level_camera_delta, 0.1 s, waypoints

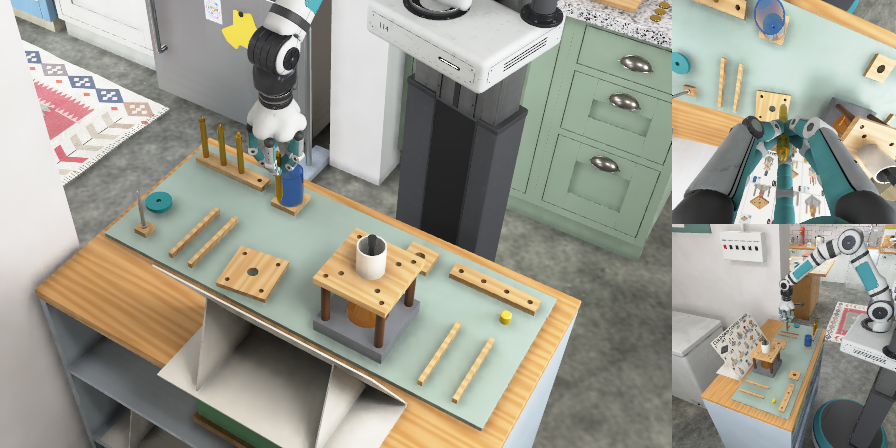R -91 1070 1216, 0 100 1, 37 1 -93, 9, tips 0 -12 147, 10 -3 146, 8 9 147, -7 12 147, -13 -4 147. Base. Camera 1333, 1 71 70, 100 -2 0

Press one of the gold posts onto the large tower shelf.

R505499482499500499491t500509495i489504493m490492493r508488492l511505493 B500500500
